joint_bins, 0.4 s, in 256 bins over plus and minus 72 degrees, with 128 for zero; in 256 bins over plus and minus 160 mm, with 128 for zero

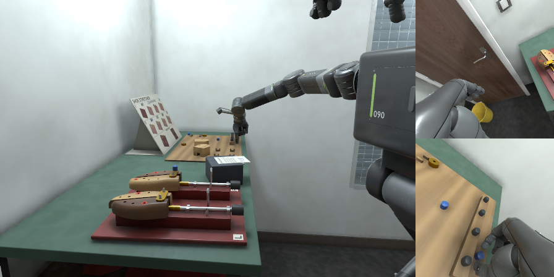R joints 62 88 -89 51 68 -60 89, 221 -852 27, -1 0 -100, -37 -93 0, 12, tips 15 28 124, 15 66 126, 6 43 74, -10 40 66, -21 39 59. L joints 135 56 -80 116 98 -105 66, 357 223 445, 0 0 -100, -100 -10 0, 96, tips 15 12 123, 21 -106 124, 4 -106 125, -13 -107 122, -28 -104 102. Torso joints 295. Base. Camera 604 560 361, -15 -96 -22, -99 15 0

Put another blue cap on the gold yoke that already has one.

128 128 128 128 128 128 128 22 127 131 128 128 124 128 128 128 128 128 128 128 128 128 128 128 128 128 128 128 128 128 255 128 128 128 128 128 128 128 128 128 128 128 128 128 128 128 128 128 128 128
